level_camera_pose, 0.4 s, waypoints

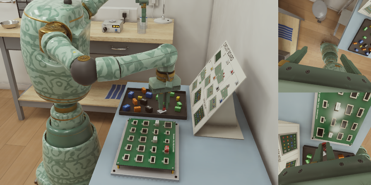R 96 546 894, 0 100 1, -96 0 -29, 12. L 27 337 1475, 0 100 0, -4 0 -100, 110. Base. Camera 654, 0 48 88, 100 0 0
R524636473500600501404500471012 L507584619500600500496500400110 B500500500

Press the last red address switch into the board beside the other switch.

R523640432501600501400501496000
